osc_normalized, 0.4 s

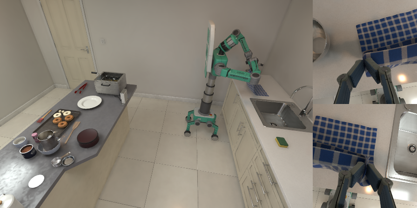R 501 -131 243, 47 0 -88, 0 -100 1, 5. L 500 105 242, 47 0 -88, 0 -100 0, 4. Base. Camera -382 -2172 1107, -15 80 -58, 98 19 1

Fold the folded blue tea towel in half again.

[0.127, 0.000, -0.159, 0.010, 0.115, 0.002, 1.00, 0.133, 0.000, -0.154, 0.004, 0.121, -0.001, 0.90, 0.000, 0.000, 0.000]
